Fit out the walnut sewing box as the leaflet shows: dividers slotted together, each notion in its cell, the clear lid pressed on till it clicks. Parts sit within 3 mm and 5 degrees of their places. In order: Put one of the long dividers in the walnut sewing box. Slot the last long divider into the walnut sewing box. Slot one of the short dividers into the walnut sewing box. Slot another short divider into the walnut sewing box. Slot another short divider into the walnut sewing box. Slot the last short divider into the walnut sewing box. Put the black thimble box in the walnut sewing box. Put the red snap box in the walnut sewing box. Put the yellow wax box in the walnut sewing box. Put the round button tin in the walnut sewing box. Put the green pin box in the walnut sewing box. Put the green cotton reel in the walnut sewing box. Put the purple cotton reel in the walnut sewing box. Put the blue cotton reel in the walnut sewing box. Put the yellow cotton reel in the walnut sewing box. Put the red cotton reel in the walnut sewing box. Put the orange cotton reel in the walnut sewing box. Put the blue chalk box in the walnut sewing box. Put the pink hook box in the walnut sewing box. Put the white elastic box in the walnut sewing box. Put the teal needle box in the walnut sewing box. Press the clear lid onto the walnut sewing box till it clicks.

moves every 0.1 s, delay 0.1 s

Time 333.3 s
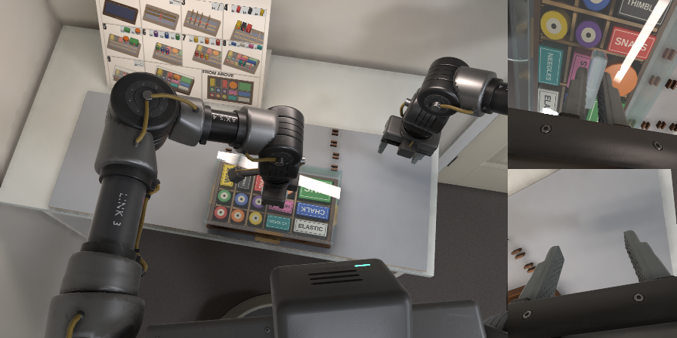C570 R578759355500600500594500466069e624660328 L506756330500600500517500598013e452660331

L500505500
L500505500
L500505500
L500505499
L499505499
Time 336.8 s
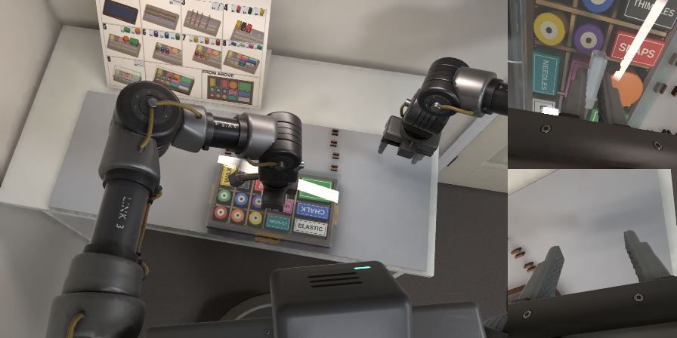C570 R578759355500600500594500466069e624660328 L506762330500600501517499599013e453664330

L500510499
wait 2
L500509499
L500507499
L500505499
L500503499
L500502499
L500501499
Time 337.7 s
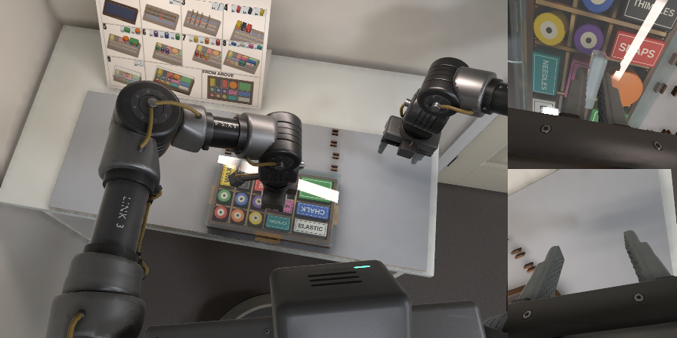C570 R578759355500600500594500466069e624660328 L506762330500600501517499599013e453664330

hold
L500500499
hold
hold
L500501499499500500537
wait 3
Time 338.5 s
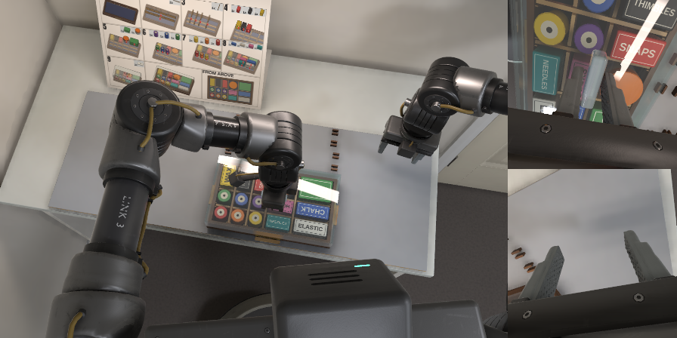C570 R578759355500600500594500466069e624660328 L506762329500600500517500599029e453664330

hold
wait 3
L500499501
L499497501500500500503
L500493501
L500489500500500500506
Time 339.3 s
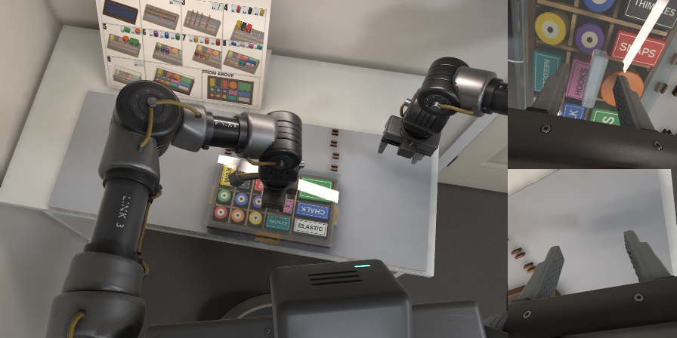C570 R578759355500600500594500466069e624660328 L506762329500600500517500598050e452664330

L500485499
L499483499500500500503
L497483501e496484502
L493485503
L485487506500500500500
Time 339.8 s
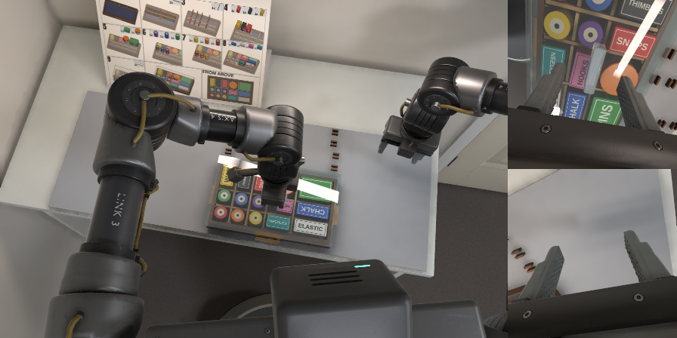C570 R578759355500600500594500466069e624660328 L505754329500600500517500598059e451658331

L478489509500500500505
L470492512
L466494513
L463495514
L463495514500500500504
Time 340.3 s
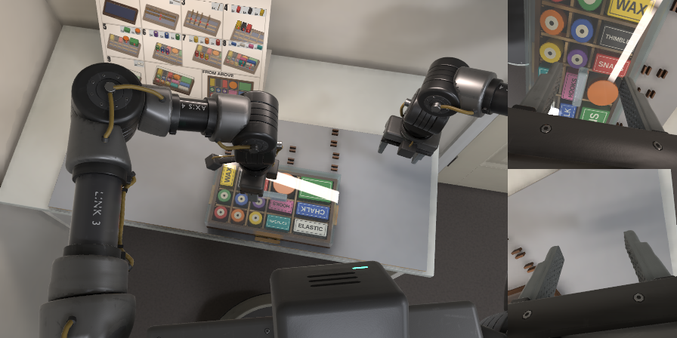C570 R578759355500600500594500466069e624660328 L493749334500600500517500598064e439653331

L463494515
L464495514500500500503e470489494
L464495514
L464495514
L463496514
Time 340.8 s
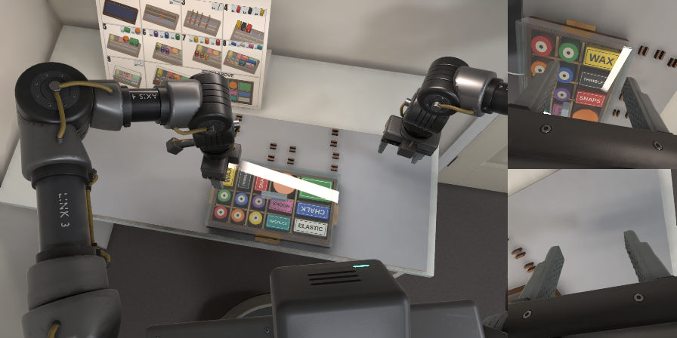C570 R578759355500600500594500466069e624660328 L474746342500600500518500598071e422649328

L463495514500500500504
L464495514
L464494515
L465494516
L466495515500500500504
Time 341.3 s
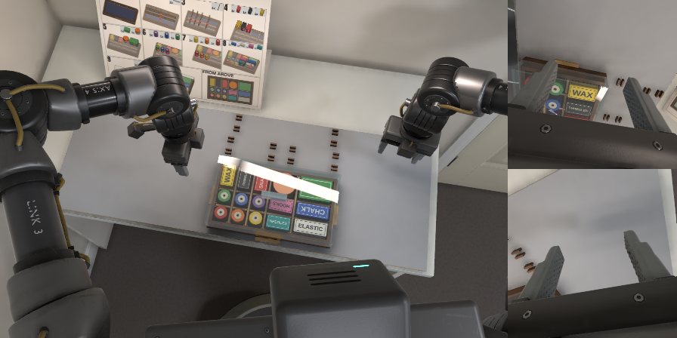C570 R578759355500600500594500466069e624660328 L455744349500600500518500598075e408646323

L468496512
L473497510
L481497507e493494496
L488498505
L494498502501500501500
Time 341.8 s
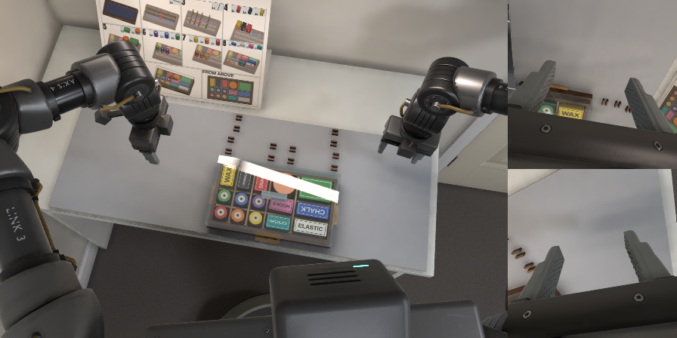C570 R578759355500600500594500466069e624660328 L440742355501600500518500598079e400644319

hold
L501499500
L500500500
hold
hold
